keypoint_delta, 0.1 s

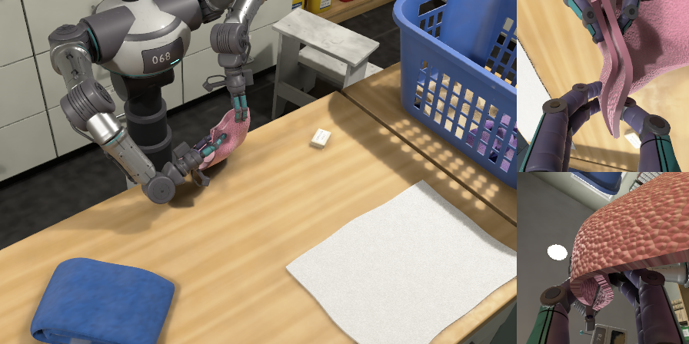R -31 946 1042, 73 -35 58, -35 53 77, 3, tips 0 -8 98, 8 7 98, -8 5 98. L 9 909 1068, 16 94 -31, -27 34 90, 2, tips 0 10 97, 8 -4 97, -8 -3 97. Camera 1076, 4 71 70, 100 -5 0

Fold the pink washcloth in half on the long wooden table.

R509501476500506505504504497t500524485i500481490m500481490 L507507485506494480502495489t500478487i500516491m500516491
